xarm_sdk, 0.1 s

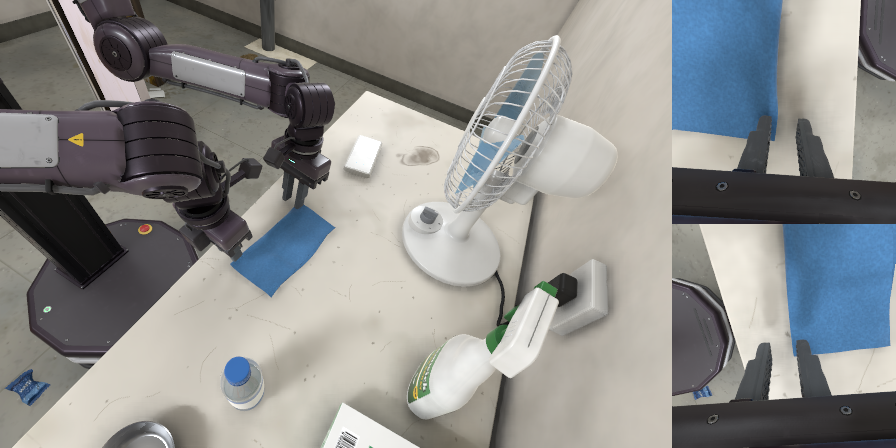R 528 43 834, 4 15 -99, 99 -14 2, 22. L 551 217 823, -2 -15 -99, -99 14 0, 22. Camera 783 -170 1333, -19 58 -79, 87 47 13
right.set_servo_cartesian([528.4, 42.9, 834.5, 179.1, -8.6, 82.1])
right.set_gripper_position(171)
left.set_servo_cartesian([550.6, 216.7, 822.9, 179.9, -8.6, -98.1])
left.set_gripper_position(172)

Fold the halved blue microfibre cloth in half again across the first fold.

right.set_servo_cartesian([528.5, 43.0, 834.9, 179.1, -8.6, 82.2])
left.set_servo_cartesian([550.8, 216.7, 823.0, 180.1, -8.7, -98.1])
